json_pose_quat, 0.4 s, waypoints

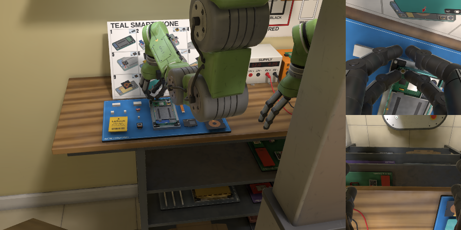R 237 -80 139, 0 0 -100, 0 100 0, 126, tips 18 -74 147, 18 74 147, -18 74 147, -18 -74 147. L 597 272 49, 17 3 -98, 22 -98 0, 2, tips 18 9 147, 18 -9 147, -18 -9 147, -18 9 147. Camera -478 405 691, 81 -16 -56, -18 -98 2
{"right": {"position": [0.237, -0.080, 0.139], "rotation": [0.001, 0.000, -1.000, 0.000], "gripper": 0.126, "thumb": [0.018, -0.074, 0.147], "index": [0.018, 0.074, 0.147], "middle": [-0.018, 0.074, 0.147], "ring": [-0.018, -0.074, 0.147]}, "left": {"position": [0.597, 0.272, 0.049], "rotation": [0.008, -0.990, -0.109, -0.088], "gripper": 0.002, "thumb": [0.018, 0.009, 0.147], "index": [0.018, -0.009, 0.147], "middle": [-0.018, -0.009, 0.147], "ring": [-0.018, 0.009, 0.147]}}

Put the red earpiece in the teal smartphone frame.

{"right": {"rotation": [0.000, 0.000, -1.000, 0.000]}, "left": {"position": [0.596, 0.273, 0.053], "gripper": 0.003, "thumb": [0.018, 0.010, 0.147], "middle": [-0.018, -0.010, 0.147], "ring": [-0.018, 0.010, 0.147]}}
